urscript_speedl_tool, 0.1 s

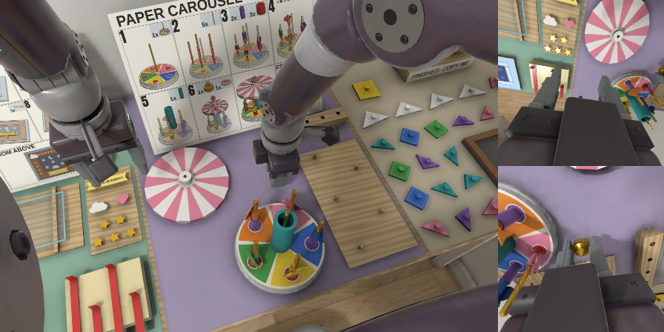R 52 614 351, 0 100 1, -21 -1 98, 28. L -206 466 275, 1 100 -1, 95 0 31, 63. Base. Camera 1469, 0 86 52, 100 0 0

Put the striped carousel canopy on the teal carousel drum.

speedl(in_tool([-0.012, -0.001, -0.152, 0.00, 0.00, 0.00]), a=5) # right
rq_move(207) # right
speedl(in_tool([0.041, 0.057, 0.029, -0.01, 0.04, 0.00]), a=5) # left
rq_move(97) # left
set_base([0.000, 0.000, 0.00])
